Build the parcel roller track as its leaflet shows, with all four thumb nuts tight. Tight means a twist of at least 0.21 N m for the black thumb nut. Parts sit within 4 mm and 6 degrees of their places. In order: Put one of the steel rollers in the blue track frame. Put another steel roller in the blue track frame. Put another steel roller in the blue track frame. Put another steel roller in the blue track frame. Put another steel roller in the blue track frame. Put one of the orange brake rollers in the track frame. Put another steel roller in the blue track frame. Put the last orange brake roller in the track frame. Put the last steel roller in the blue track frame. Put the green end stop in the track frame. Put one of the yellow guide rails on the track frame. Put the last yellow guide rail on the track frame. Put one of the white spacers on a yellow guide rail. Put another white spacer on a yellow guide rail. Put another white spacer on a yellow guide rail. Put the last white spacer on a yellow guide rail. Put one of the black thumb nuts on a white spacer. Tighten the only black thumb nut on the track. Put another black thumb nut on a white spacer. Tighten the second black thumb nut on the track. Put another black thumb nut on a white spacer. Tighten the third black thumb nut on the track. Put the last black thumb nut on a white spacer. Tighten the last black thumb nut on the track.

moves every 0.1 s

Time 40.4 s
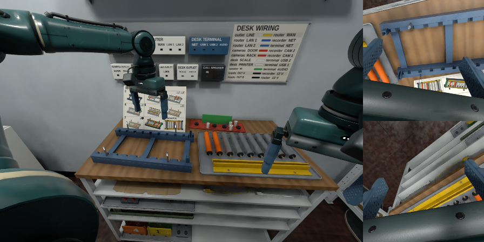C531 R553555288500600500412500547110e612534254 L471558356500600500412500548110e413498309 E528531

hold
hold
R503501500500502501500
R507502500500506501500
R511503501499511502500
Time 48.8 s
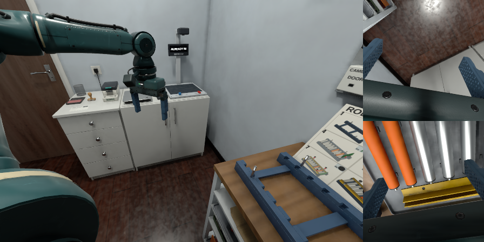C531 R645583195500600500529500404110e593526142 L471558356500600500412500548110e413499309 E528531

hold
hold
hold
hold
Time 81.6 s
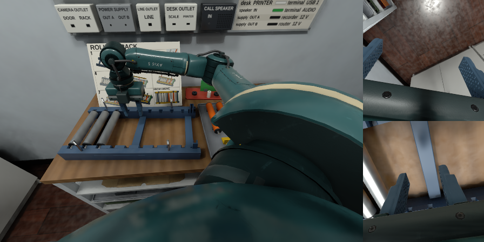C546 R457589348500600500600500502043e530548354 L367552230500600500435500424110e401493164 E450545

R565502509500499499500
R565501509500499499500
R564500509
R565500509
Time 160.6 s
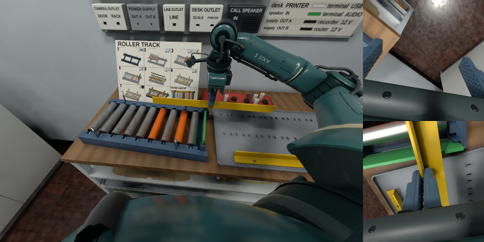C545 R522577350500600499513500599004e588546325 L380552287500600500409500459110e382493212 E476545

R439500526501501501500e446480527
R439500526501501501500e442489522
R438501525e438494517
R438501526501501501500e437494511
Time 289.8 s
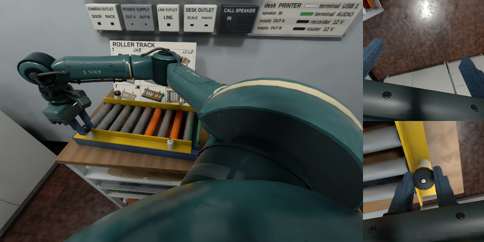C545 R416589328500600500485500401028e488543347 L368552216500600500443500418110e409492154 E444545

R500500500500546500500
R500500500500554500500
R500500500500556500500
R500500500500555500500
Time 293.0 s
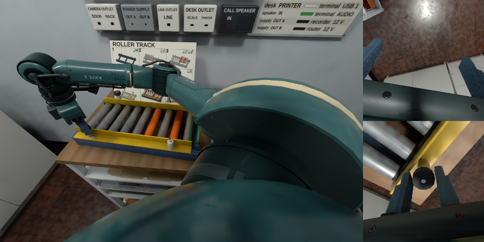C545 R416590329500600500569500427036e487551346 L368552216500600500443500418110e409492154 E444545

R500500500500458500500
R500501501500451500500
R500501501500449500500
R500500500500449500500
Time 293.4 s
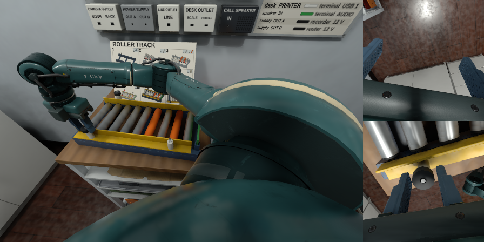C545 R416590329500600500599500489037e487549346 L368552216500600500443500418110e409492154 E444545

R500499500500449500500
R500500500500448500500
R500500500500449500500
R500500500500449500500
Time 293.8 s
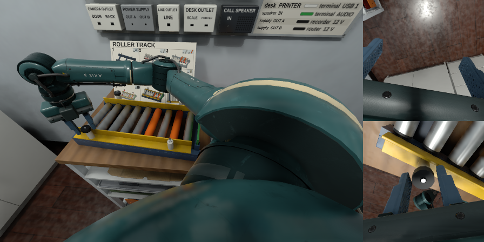C545 R415590329500600500579500561037e487548346 L368552216500600500443500418110e409492154 E444545

R500500500500449500500
R500500500500449500500
R500500500500449500500
R500500500500449500500
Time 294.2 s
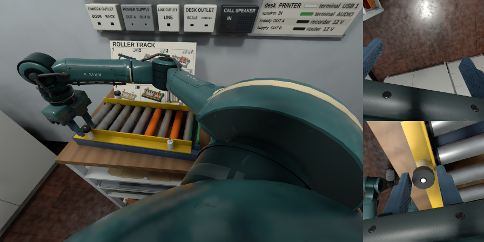C545 R415590329500600500513500599037e488546347 L368552216500600500443500418110e409492154 E444545

R500500500500449500500
R500500500500449500500
R500500500500449500500
R500500500500449500500
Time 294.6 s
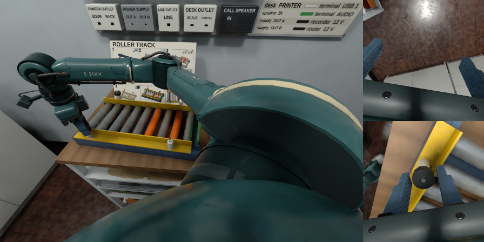C545 R415590329500600500448500585037e488545347 L368552216500600500443500418110e409492154 E444545

R500500500500449500500
R500500500500449500500
R500500500500449500500
R500500500500449500500
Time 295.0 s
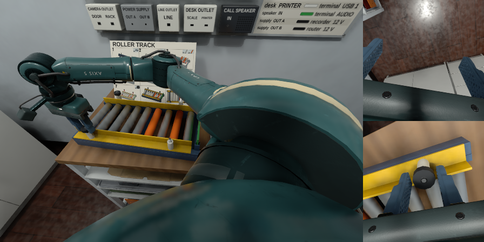C545 R415590329500600500401500515037e488544347 L368552216500600500443500418110e409492154 E444545

R500500500500449499500
R500500500500449499500
R500500500500453500479
R500500500500474500500
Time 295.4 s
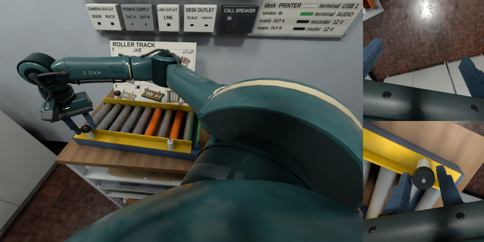C545 R415590328500600500414500450037e488544347 L368552216500600500443500418110e409492154 E444545

R500500500500499500500
R501500500500524500500
R501500500500543500500
R501500500500551500500
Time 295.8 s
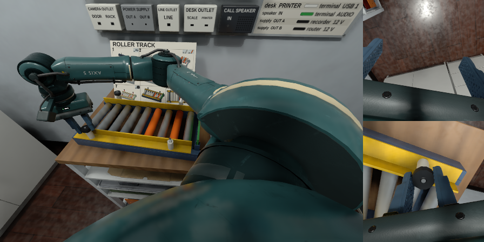C545 R415590328500600500409500459028e488544347 L368552216500600500443500418110e409492154 E444545

R501500500500552500500
R501500500500552500500
R501500500500552500500
R501500500500552500500
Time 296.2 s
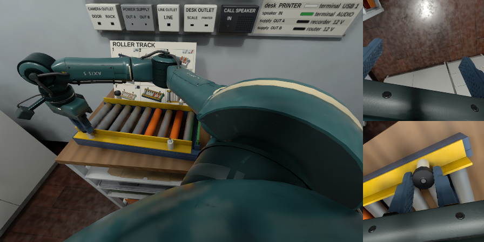C545 R415590329500600500410500544028e488545347 L368552216500600500443500418110e409492154 E444545

R501500500500552500500
R501500500500552500500
R501500500500552500500
R501500500500552500500
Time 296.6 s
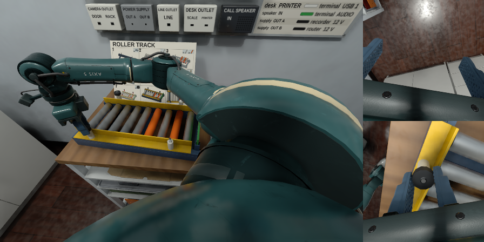C545 R415590329500600500466500594028e488546347 L368552216500600500443500418110e409492154 E444545

R501500500500552500500
R501500500500552500500
R501500500500552500500
R501500500500552500500
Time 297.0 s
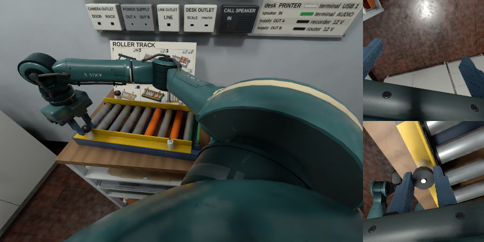C545 R415590329500600500542500591028e488547347 L368552216500600500443500418110e409492154 E444545

R501500500500550500500
R501500500500540500500
R501500500500529500500
R501500500500524500500
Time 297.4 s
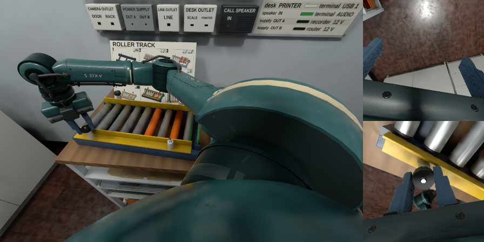C545 R416590329500600500586500551028e488548346 L368552216500600500443500418110e409492154 E444545

R501500500500523500500
R501500500500524500500
R501500500500524500500
R501500500500523500500
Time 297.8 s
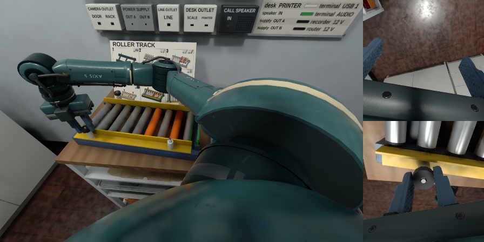C545 R416590329500600500598500519028e487549346 L368552216500600500443500418110e409492154 E444545

R501499500500522500500
R501499500500517500500
R501499500500512500500
R501500500500510500500
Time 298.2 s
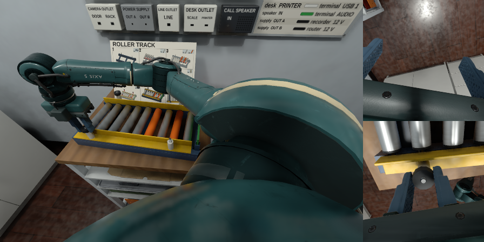C545 R416590329500600500600500495028e487549346 L368552216500600500443500418110e409492154 E444545

R500500500500499500500
hold
hold
hold
hold
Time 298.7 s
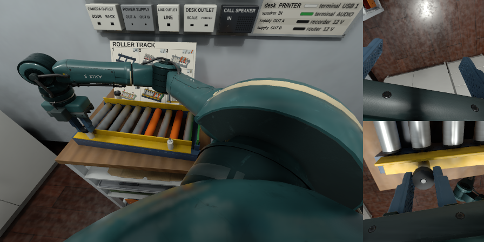C545 R416590329500600500600500496028e487549346 L368552216500600500443500418110e409492154 E444545

R500500500500504500500
R500500500500508500500
R500500500500507500500
R500500500500504500500
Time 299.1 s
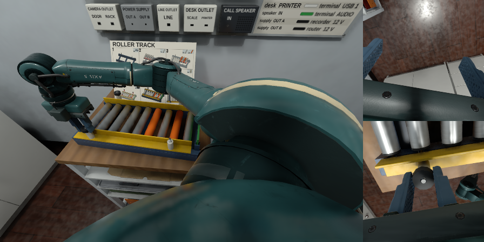C545 R416590329500600500600500490028e487549346 L368552216500600500443500418110e409492154 E444545

hold
hold
R500500500500501500514
R500500500500501500512
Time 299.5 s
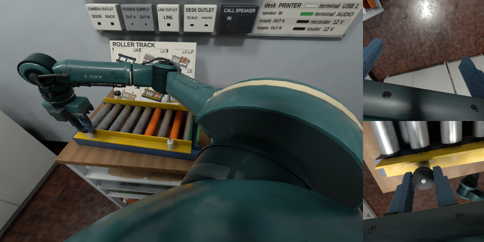C545 R416590329500600500599500489030e487549346 L368552216500600500443500418110e409492154 E444545

hold
hold
R500495500
R500488499
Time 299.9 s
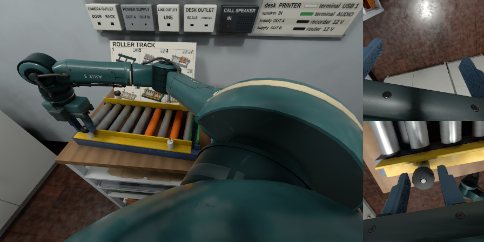C545 R416589329500600500599500488040e487549346 L368552216500600500443500418110e409492154 E444545

R500484499
R501483500e501486502
R500487501e501485502
Re501492501
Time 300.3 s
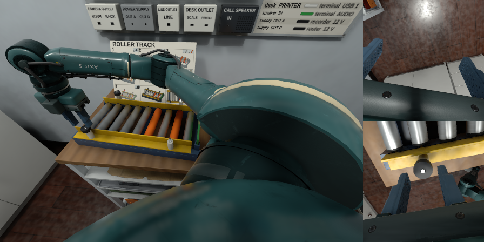C545 R416582329500600500599500488040e487544346 L368552216500600500443500418110e409492154 E444545

hold
hold
hold
B498499495
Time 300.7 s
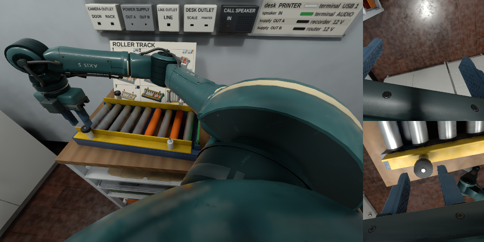C545 R416582329500600500599500488040e487543347 L368552216500600500443500418110e409492154 E444545

B493496482
R501500500 B486492464
B480489449
B477488442
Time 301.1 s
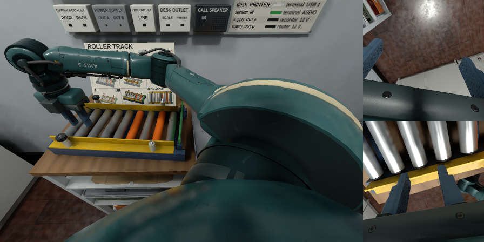C545 R416582329500600500599500488040e483543346 L368552216500600500443500418110e409492152 E444545

B478489445
B481491455
B488494470
hold
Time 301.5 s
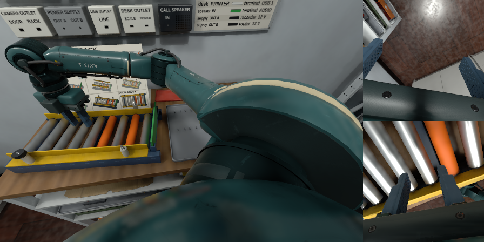C545 R416582329500600500599500488040e486543346 L368552216500600500443500418110e408492153 E444545

hold
hold
hold
hold
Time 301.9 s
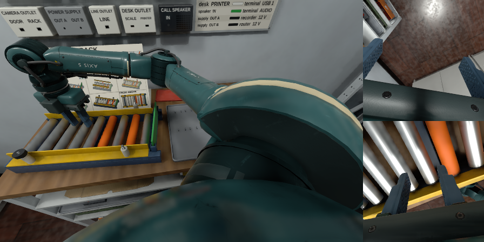C545 R416582329500600500599500488040e487543346 L368552216500600500443500418110e409492154 E444545

hold
hold
R508500505500495500500
R517500512500490500500
R529500520500486500500
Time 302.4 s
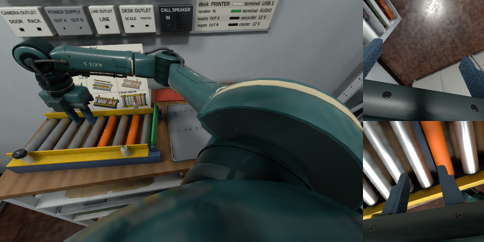C545 R419582332500600500600500496040e491544349 L368552216500600500443500418110e409492154 E444545

R540500526500484500500
R548499532500482500500
R552499535500481500500
R554500535500479499500
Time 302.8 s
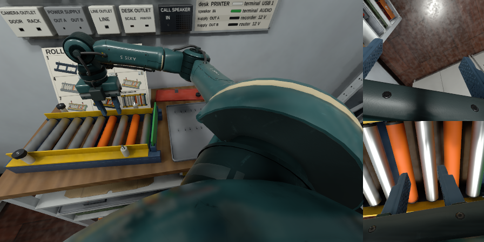C545 R439582345499600501598501522040e512544356 L368552216500600500443500418110e409492154 E444545

R555500535499477499500
R553499536499477500500
R553500537500476500500
R553501535500474499500
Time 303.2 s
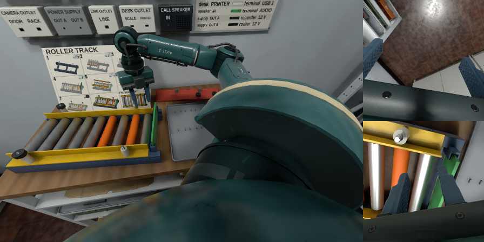C545 R463582361499600500584501555040e537543357 L368552216500600500443500418110e409492154 E444545

R552501535500474499500
R553504535500474500500
R553507535500473500500
R553511536501473500500
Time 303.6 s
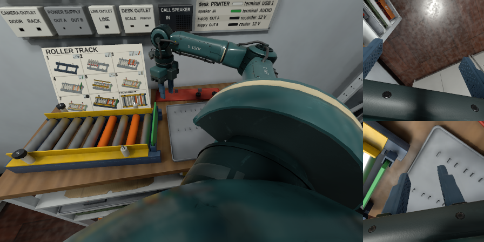C545 R486584376500600500556501583040e557541352 L368552216500600500443500418110e409492154 E444545

R552513535501474500500
R552515535500474499500
R552515535500474499500
R552516535500476500500
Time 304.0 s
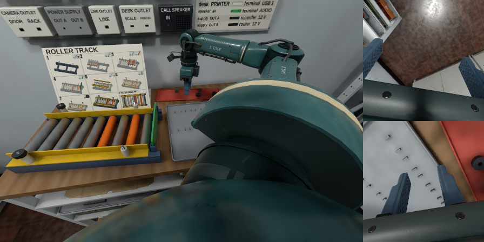C545 R509590392500600499520500598040e568538346 L368552216500600500443500418110e409492154 E444545

R552515535501477500500
R551515535501478500500
R551515534500479500500
R547514531500481500500
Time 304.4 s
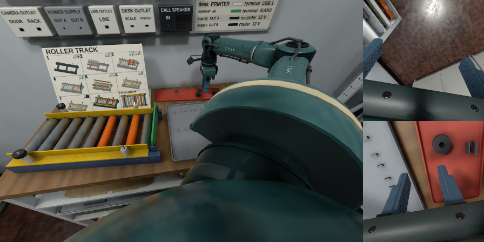C545 R532597407500600499487501599040e572536344 L368552216500600500443500418110e409492154 E444545

R540513527501483500500
R530509520501485499500
R518505512501488499500
R508503506500492500500
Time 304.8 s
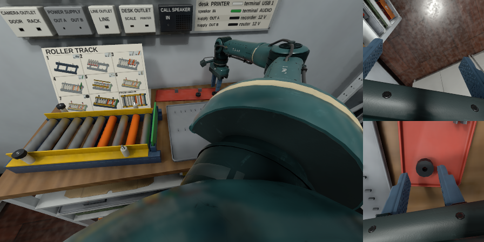C545 R545601415500600500468500595040e570538345 L368552216500600500443500418110e409492154 E444545

R502501502
hold
hold
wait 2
R499500500
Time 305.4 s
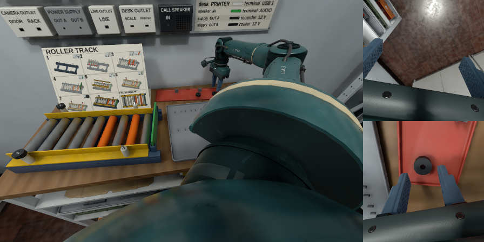C545 R546601416500600500463500593040e569538345 L368552216500600500443500418110e409492154 E444545

hold
R499500500
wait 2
R500508499501501500500
R501516499
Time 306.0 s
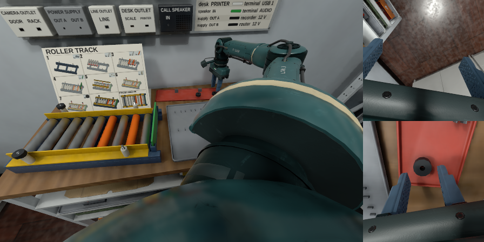C545 R546603416500600500464500593040e569538345 L368552216500600500443500418110e409492154 E444545

R501519499
R500517499
R500511499
hold
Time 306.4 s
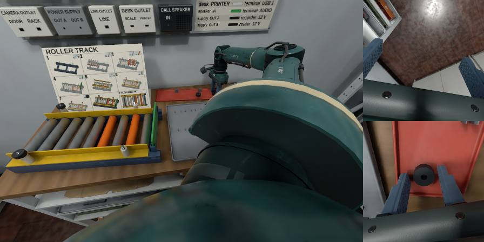C545 R546609416500600500464500593040e569539345 L368552216500600500443500418110e409492154 E444545

R500500500
R500499501500500500476
hold
R499500500
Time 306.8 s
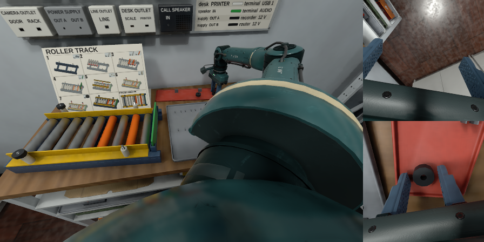C545 R546609416500600500464500593040e569539346 L368552216500600500443500418110e409492154 E444545

hold
hold
hold
hold
hold
